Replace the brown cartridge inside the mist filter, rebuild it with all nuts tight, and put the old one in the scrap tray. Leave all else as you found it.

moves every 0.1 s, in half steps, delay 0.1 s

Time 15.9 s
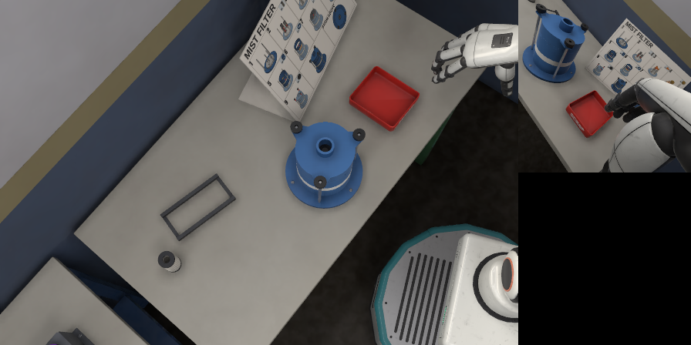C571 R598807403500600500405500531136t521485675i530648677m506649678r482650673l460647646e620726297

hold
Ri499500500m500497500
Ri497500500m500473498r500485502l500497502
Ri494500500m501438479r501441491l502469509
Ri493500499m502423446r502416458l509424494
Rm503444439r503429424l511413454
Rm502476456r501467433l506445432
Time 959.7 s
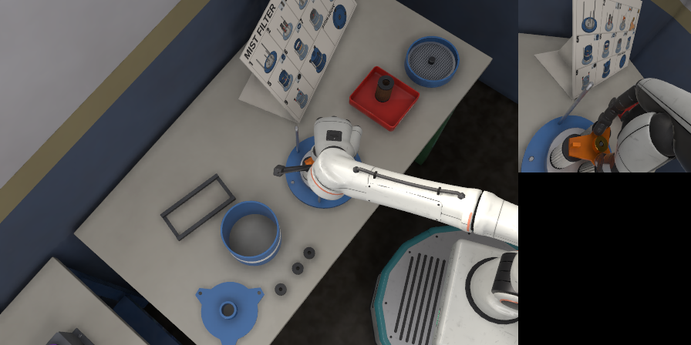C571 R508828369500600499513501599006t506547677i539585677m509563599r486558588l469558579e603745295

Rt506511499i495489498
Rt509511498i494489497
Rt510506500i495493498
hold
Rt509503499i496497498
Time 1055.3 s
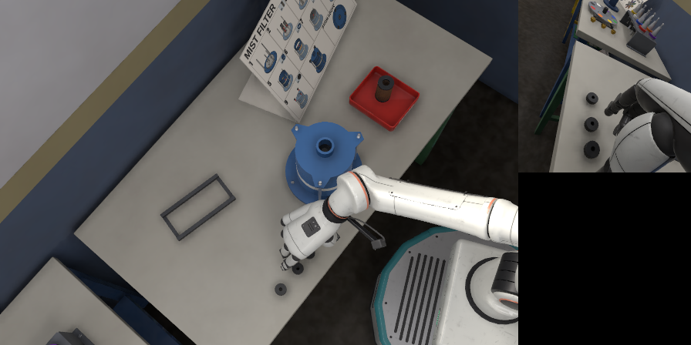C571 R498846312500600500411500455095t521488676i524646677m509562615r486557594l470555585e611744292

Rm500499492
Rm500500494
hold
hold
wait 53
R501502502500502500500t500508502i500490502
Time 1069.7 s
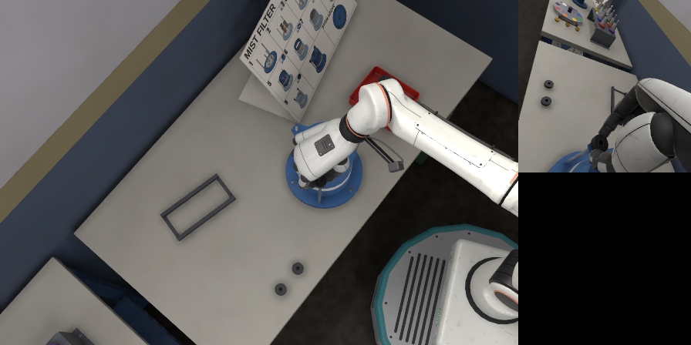C571 R506811347500600499406500466010t522545676i522589678m509564589r486561579l469559572e611744295

R502498501
hold
hold
R502498501
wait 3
R502500501500508500500
R502500501500518500500
R502502501502526501500
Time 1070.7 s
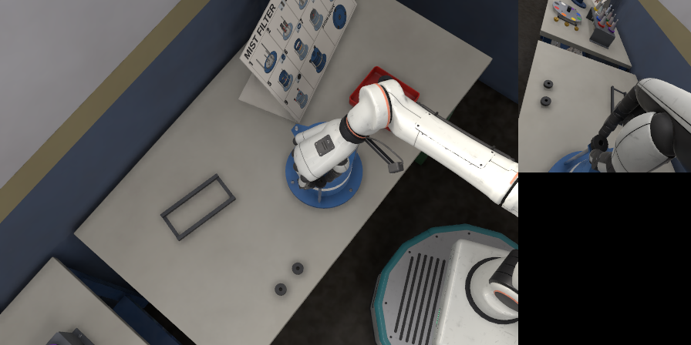C571 R506811347500600499405500470010t522545676i522589678m509564589r486561579l469559572e613744294

R502502501502528501500
R502502501502526501500
R502502501500526500500
R502502501500528500500
R502502501502528501500
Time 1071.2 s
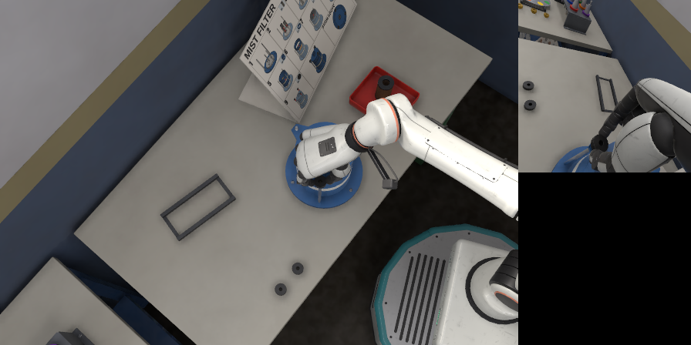C571 R506811347500600499400500496010t522545676i522589678m509564589r486561579l469559572e619743289

R502502501502526499500
R502500501501526498500
R500502500500526500500
R502502501502528501500
R502500501502520501500
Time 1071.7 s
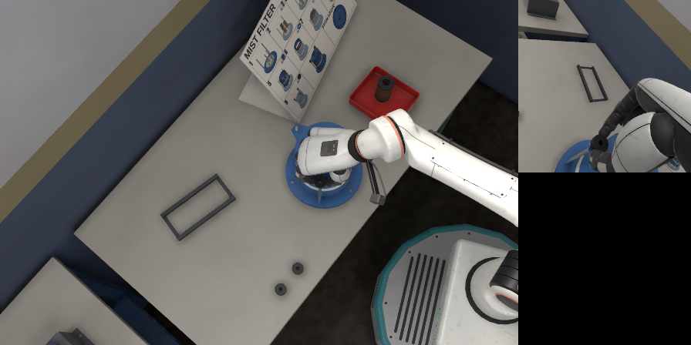C571 R505811347500600499402500522011t522544676i522589678m509564589r486561579l469559572e623743285

hold
hold
Rt501511497i502489497
Rt501504499i501496499m500500502r500499502l500500501
Rt500496500i500504500m500499503r500499503l500499502
Rt497496500i502504500m500499504r500499503l501499503
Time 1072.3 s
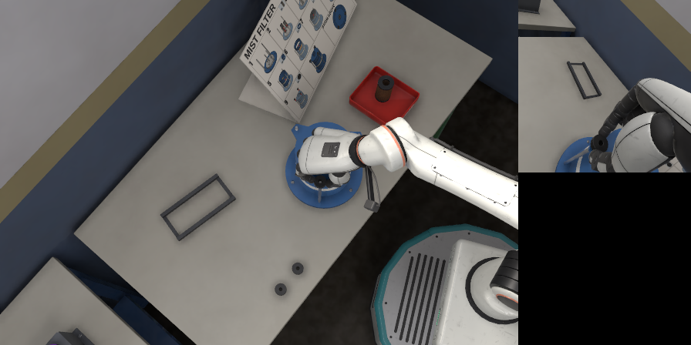C571 R505811347500600500404500528012t522543676i522590678m509563590r486560581l469559573e624743285

Rt490498500i508502500m500500504r500500503l501499503
Rt484503500i514497500m500500503r500500503
Rt483508500i516492500m500500503l501500502
Rt489509500i511491500r500499502
Rt498510500i502491499m500500502l500500502
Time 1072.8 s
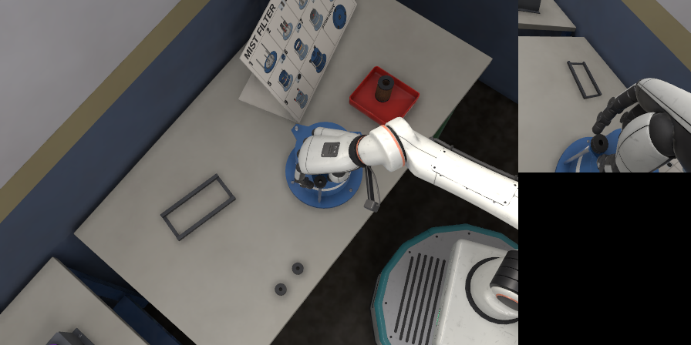C571 R505812347500600500404500527006t503547676i540586678m509563596r486560585l470558577e624743285

Rt506511499i496490498r500500501
Rt509511499i494489497m500500501r500500501
Rt510506500i495492498m500500501r500500501
Rt510505499i495492497
Rt511505499i494493497m500500501r500500501l501499501
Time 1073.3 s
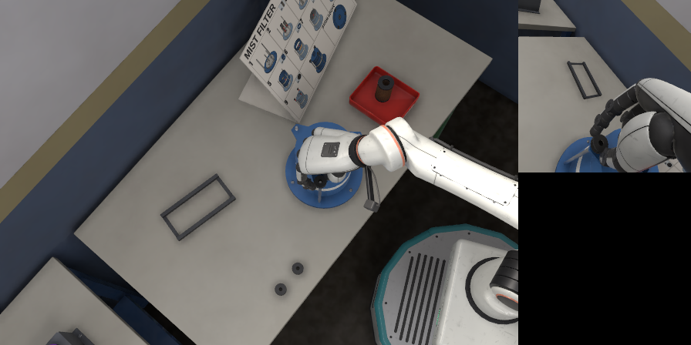C571 R505812347500600500404500527000t505551676i538583678m509563597r486559587l469558578e624743285

Rt512505498i493493497
Rt513506498i492493497
Rt514507497i492492496
Rt513509497i493491496
Rt512510496i494490496m500500501
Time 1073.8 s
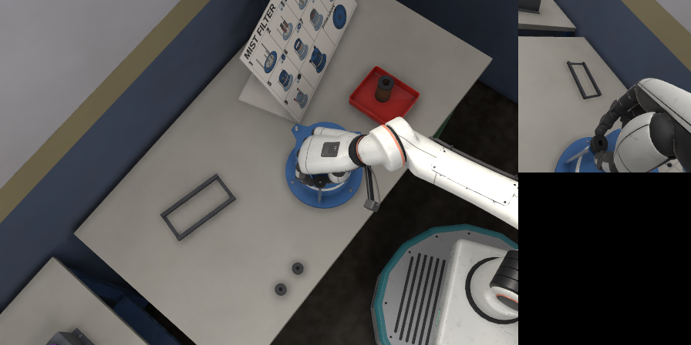C571 R505812347500600500404500527009t515545676i527589678m509563598r486559587l470557579e624743285

Rt510511497
Rt504499500i497501500
Rt502496500i499504500
R501498498t500496500i501504500
Rt495498500i506502500
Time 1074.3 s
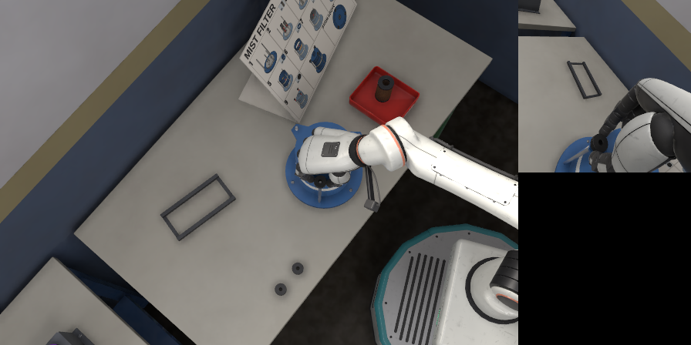C571 R505812347500600500404500527015t522541676i522592678m509563599r486559587l470557579e624743285

Rt486502500i512498500
Rt482507500i516493500
Rt485509500i514491500
Rt495510499i506491499
Rt504511499i498490498
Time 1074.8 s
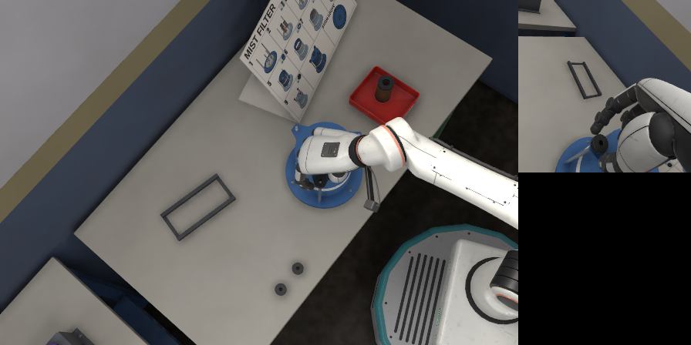C571 R505812347500600500404500527003t502549676i541584678m509563599r486559587l470557579e624743285

Rt509511498i494489497
Rt510507500i494492498
Rt509506500
Rt510505499i494493497
Rt511506498i494493497
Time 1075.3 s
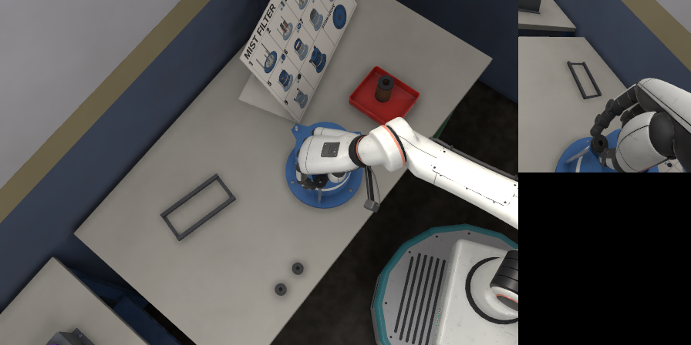C571 R505812347500600500404500527001t506551676i537583678m509563599r486559587l470557579e624743285

Rt512506498i492493497
Rt513507497i492493496
Rt514508497i492492496
Rt513510497i494490497
Rt511511497i495489497
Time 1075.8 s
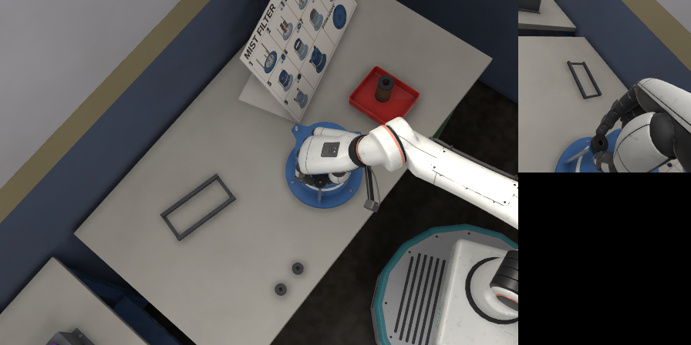C571 R505812347500600500404500527010t517545676i525589678m509563599r486559587l470557579e624743285

Rt505500500i497500500
Rt503497499i499503499
Rt501496499i500504499
Rt498497500i503503500
Rt490500500i510500500
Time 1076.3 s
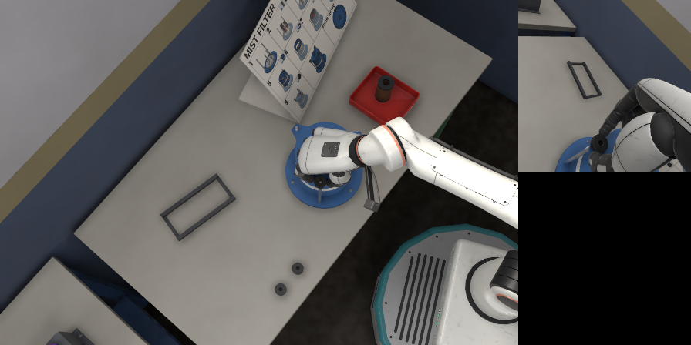C571 R505812347500600500404500527016t521540676i523592678m509563599r486559587l470557579e624743285

Rt483505500i515495500
Rt483509500i515492500
Rt491510500i509491500
Rt501511499i501491499
Rt507512499i495489498
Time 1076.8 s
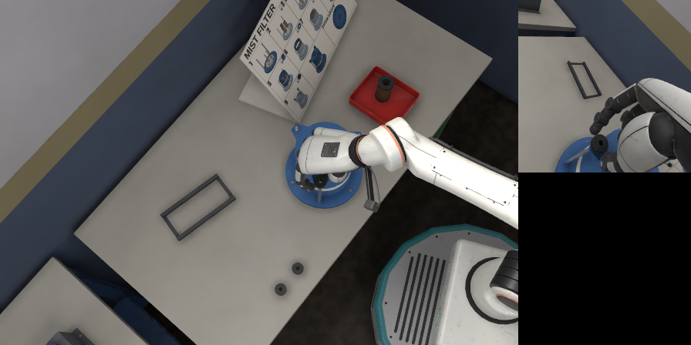C571 R505812347500600500404500527001t503551676i541583678m509563599r486559587l470557579e624743285

Rt509511499i494489497
Rt509506500i495492498
Rt510505499i495493497
Rt511505499i494493497
Rt512505498i493493497
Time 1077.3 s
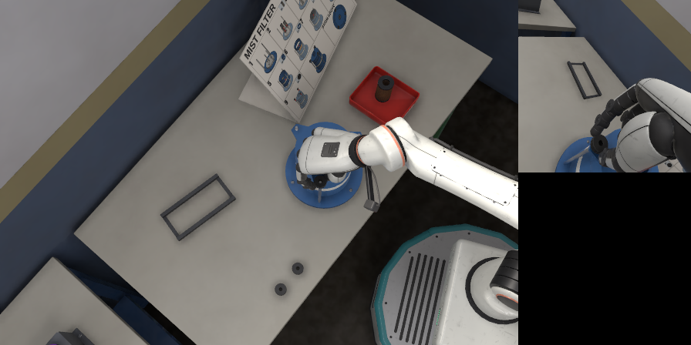C571 R505812347500600500404500527002t507550676i536584678m509563599r486559587l470557579e624743285

Rt512506497i492493496
Rt513507497i492492496
Rt513509497i493491496
Rt511511497i494490497
Rt509512497
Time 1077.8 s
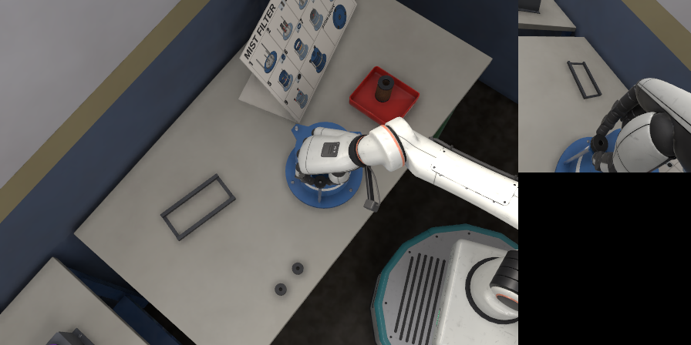C571 R505812347500600500404500527010t518544676i524588678m509563599r486559587l470557579e624743285

Rt504499499i498502500
Rt502496499i500504500
Rt499496500i501504500
Rt493499500i507502500
Rt485503500i513497500
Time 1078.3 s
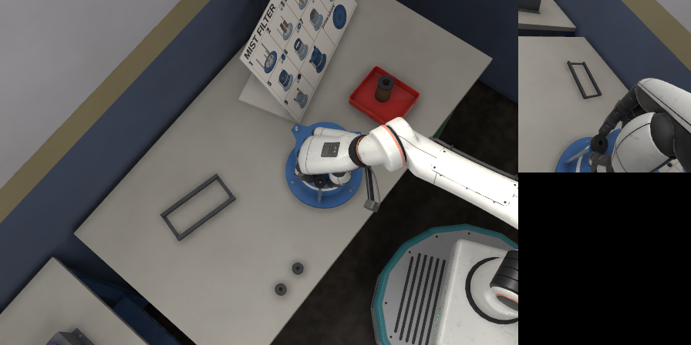C571 R505812347500600500404500527017t519540676i524593678m509563599r486559587l470557579e624743285

Rt483508500i517493500
Rt488510500i512491500
Rt497510500i504491499
Rt505511499i496490498
Rt508511499i493489497
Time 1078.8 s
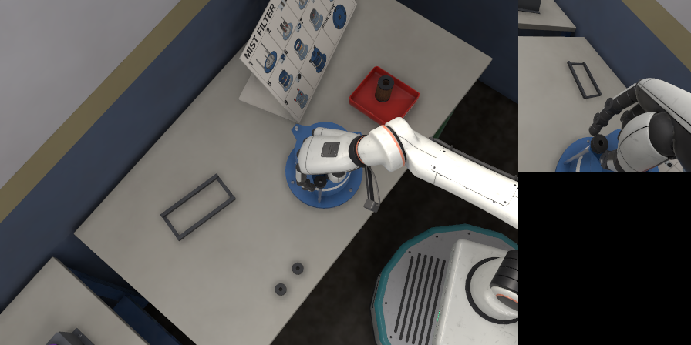C571 R505812347500600500404500527000t504552676i540582678m509563599r486559587l470557579e624743285

Rt509507500i494491498
Rt510506499i495492497
Rt511506499i495492497
Rt511506497i494493496
Rt512506497i493492496
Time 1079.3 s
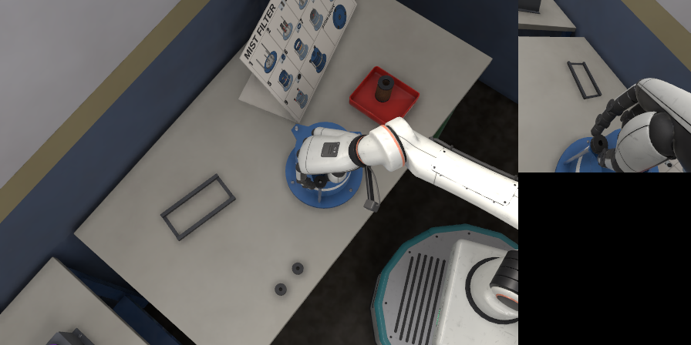C571 R505812347500600500404500527004t509549677i535585679m509563599r486559587l470557579e624743285

Rt512507497i492492496
Rt512508497i492491497
Rt511510497i493490497
Rt510511497
Rt504499500i497501500
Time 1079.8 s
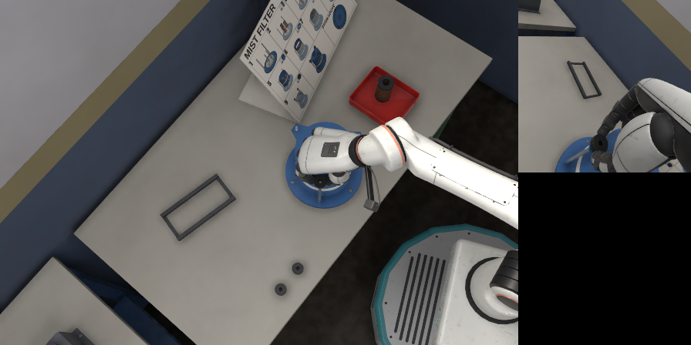C571 R505812347500600500404500527010t520544676i523589678m509563599r486559587l470557579e624743285

Rt502497500i499504500
Rt501496500i500505500
Rt496498499i505503499
Rt488501500i511499500
Rt483506500i516494500
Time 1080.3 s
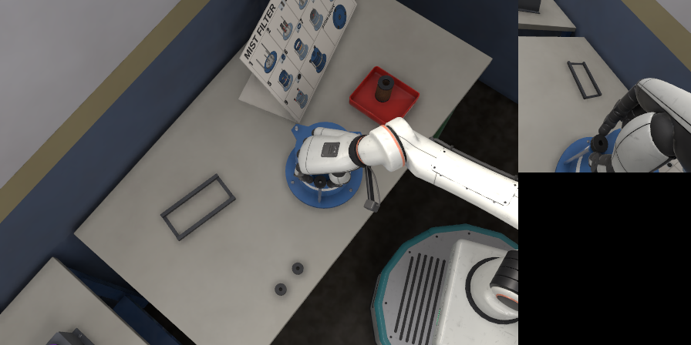C571 R505812347500600500404500527016t517541676i528593678m509563599r486559587l470557579e624743285

Rt484509500i514491500
Rt492510499i507491499
Rt502510499i499490498
Rt508511499i494489498
Rt510507500
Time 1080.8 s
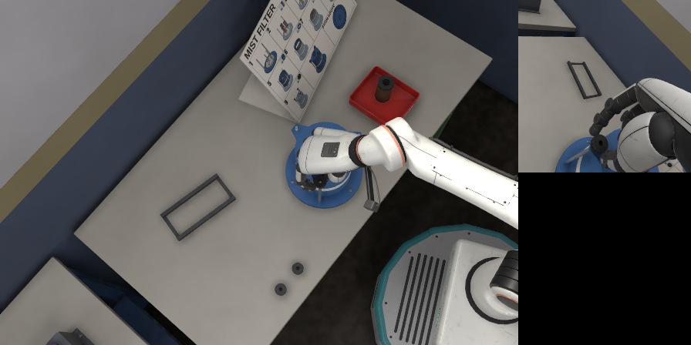C571 R505812347500600500404500527000t504552676i539582678m509563599r486559587l470557579e624743285

Rt510506500i495492498
Rt510506499i495492497
Rt511506498i493493496
Rt513506498i493493496
Rt514506497i492492496
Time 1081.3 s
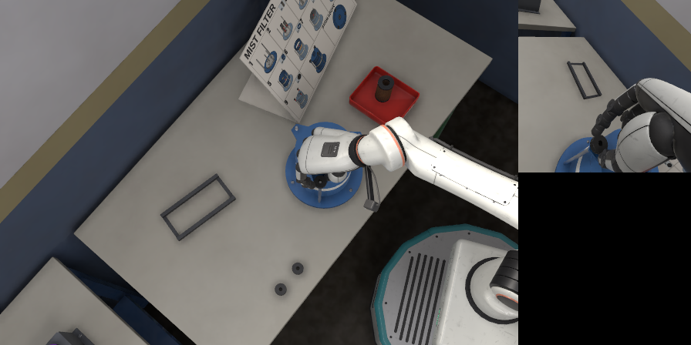C571 R505812347500600500404500527005t508549676i534586678m509563599r486559587l470557579e624743285

Rt514508497i493491496
Rt512509497i493490497
Rt511511497i495489497
Rt505500500i496500500
Rt502498500i498502500
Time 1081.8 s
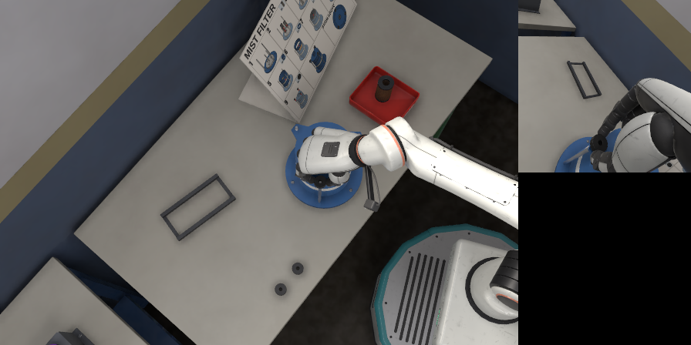C571 R505812347500600500404500527011t521544676i522589678m509563599r486559587l470557579e624743285

Rt501496500i499504500
Rt499497499i502503499
Rt492499500i509501500
Rt485504500i515497500
Rt482508500i516492500
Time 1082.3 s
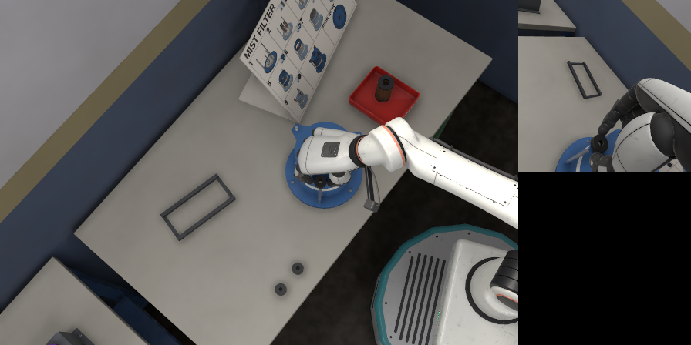C571 R505812347500600500404500527015t513541676i531592678m509563599r486559587l470557579e624743285

Rt488510499i510491499
Rt498510499i502491499
Rt506511499i495490498
Rt509511499i494489497
Rt510506500i495492498
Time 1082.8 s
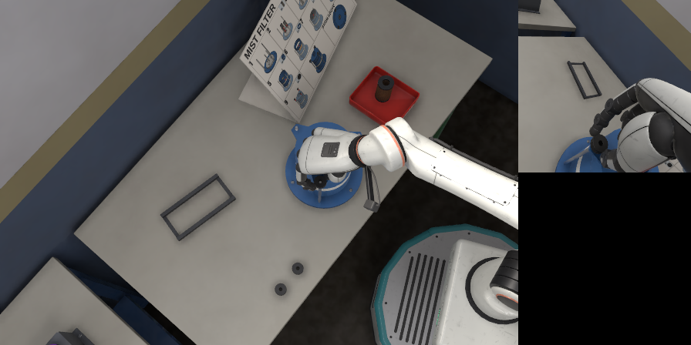C571 R505812347500600500404500527000t504552676i538582678m509563599r486559587l470557579e624743285

Ri495493498
Rt511505499i494493497
Rt512505498i493493496
Rt513506497i492493496
Rt514507497i493492496
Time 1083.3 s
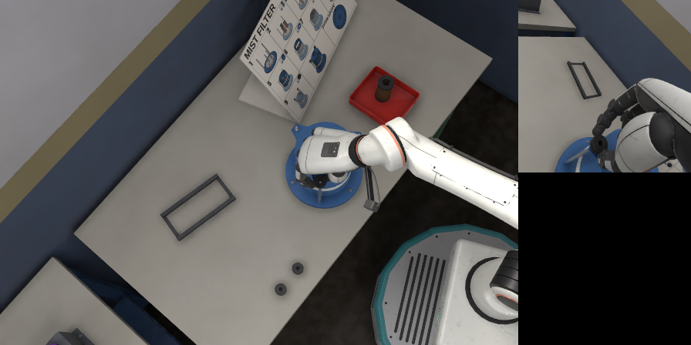C571 R505812347500600500404500527006t510547676i532587678m509563599r486559587l470557579e624743285

Rt513509497i493491497
Rt512510497i495490497
Rt510511497i496489497
Rt504499500i497501500
Rt502496500i499504500
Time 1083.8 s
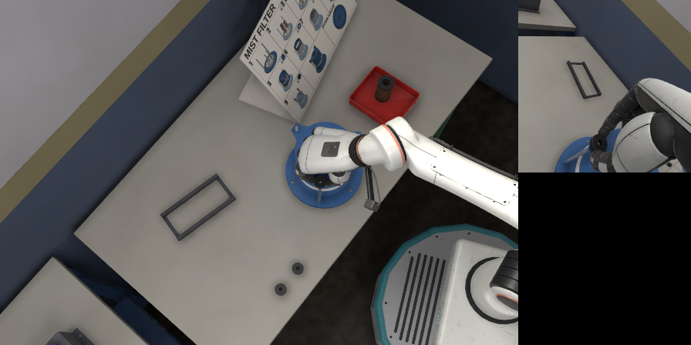C571 R505812347500600500404500527011t521544676i522589678m509563599r486559587l470557579e624743285

Rt500496500
Rt495498500i506502500
Rt487502500i512498500
Rt483507500i517494500
Rt485509500i514492500
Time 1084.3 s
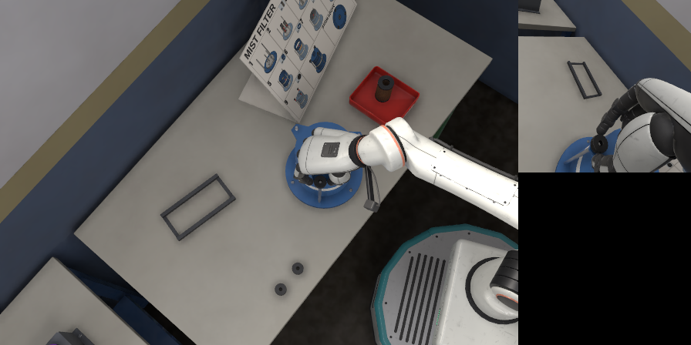C571 R505812347500600500404500527013t509543676i534590678m509563599r486559587l470557579e624743285

Rt495510499i506491499
Rt504511499i498490498
Rt509511498i494488497
Rt509507500i494492498
Rt509506500
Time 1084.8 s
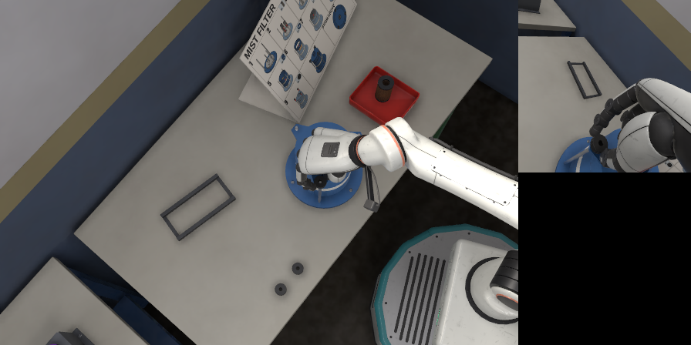C571 R505812347500600500404500527000t505552676i539582678m509563599r486559587l470557579e624743285

Rt510505499i494493497
Rt511506498i494493497
Rt512506498i492493497
Rt513507497i492493496
R502500501t513508497i492492496
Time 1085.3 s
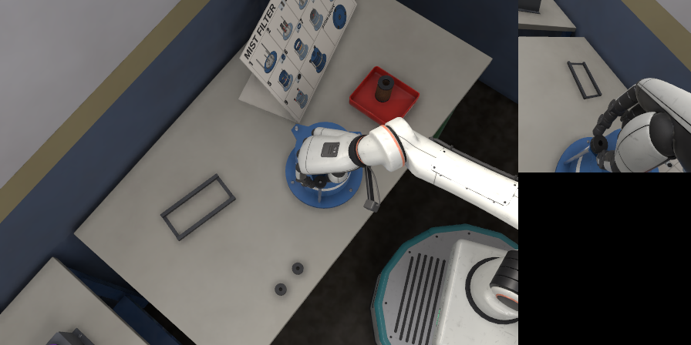C571 R505812347500600500404500527007t511546676i530587678m509563599r486559587l470557579e624743285

Rt513510497i494490497
Rt511511497i496489497
Rt505500500i497500500
Rt503497499i499503499
Rt501496499i499504499
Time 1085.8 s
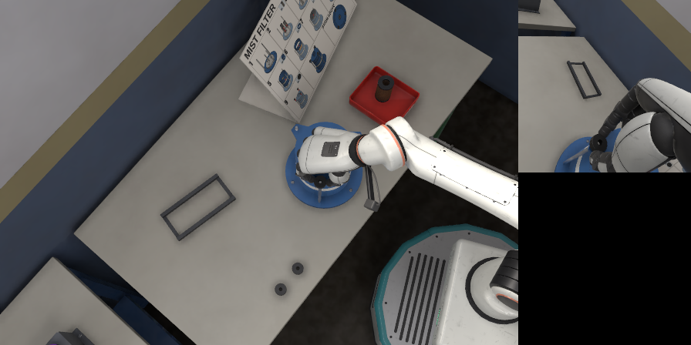C571 R505812347500600500404500527013t520542676i522590678m509563599r486559587l470557579e624743285

Rt498498500i503503500
Rt490501500i510500500
Rt484505500i516495500
Rt483509500i515492500
Rt490509500i508492500
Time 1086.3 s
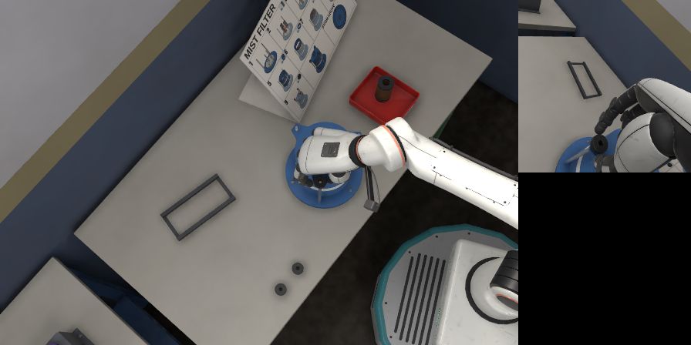C571 R505812347500600500404500527010t506545676i538588678m509563599r486559587l470557579e624743285

Rt500510499i500491499
Rt507511499i495489498
Rt509511499i494488497
Rt509506500i495492498
Rt510505499i495492497
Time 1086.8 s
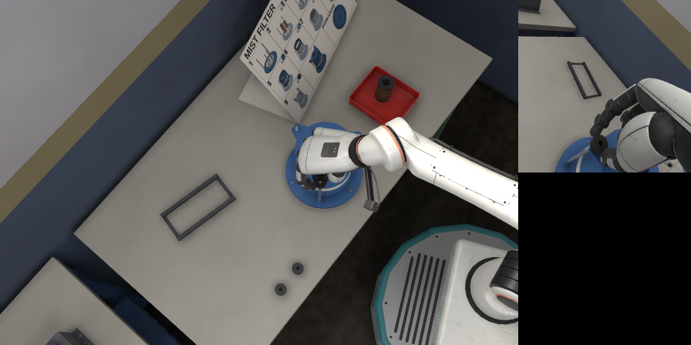C571 R505812347500600500404500527000t505552676i538582678m509563599r486559587l470557579e624743285

Rt511505499i494493497
Rt512505498i493493496
Rt512506497i492493496
Rt513507497i492492496
Rt512509497i493491497
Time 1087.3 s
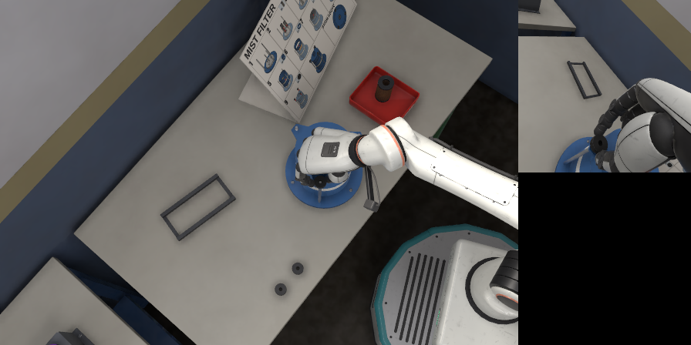C571 R505812347500600500404500527008t513546676i529588678m509563599r486559587l470557579e624743285

Rt512510497i495490497
Ri497489497
Rt504499500i498502500
Rt501496500i499504500
Rt499496500i501504500
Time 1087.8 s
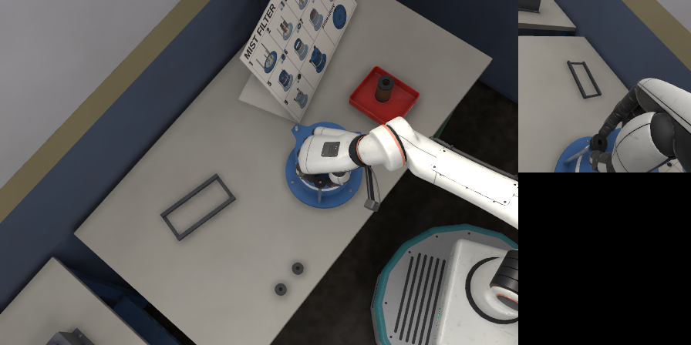C571 R506812347500600500404500527013t521542676i522591678m509563599r486559587l470557579e624743285

Rt493499500i507502500
Rt486503500i514498500
Rt483508500i517493500
Rt487509499i512491499
Rt496510499i503491499
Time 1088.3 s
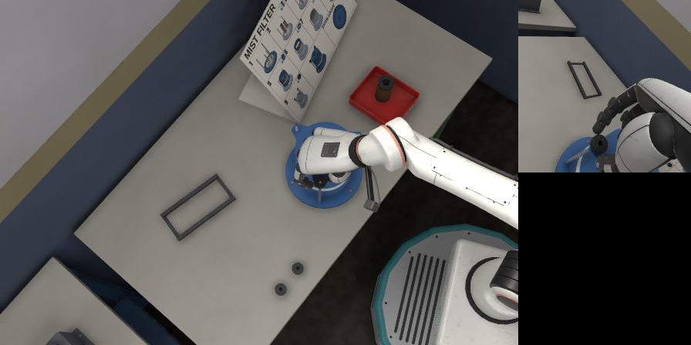C571 R505812347500600500404500527007t503547676i540586678m509563599r486559587l470557579e624743285

Rt505511499i497490498
Rt509511499i494489498
Rt510507500i495491498
Rt510506499i495492497
Rt511505499i494492497
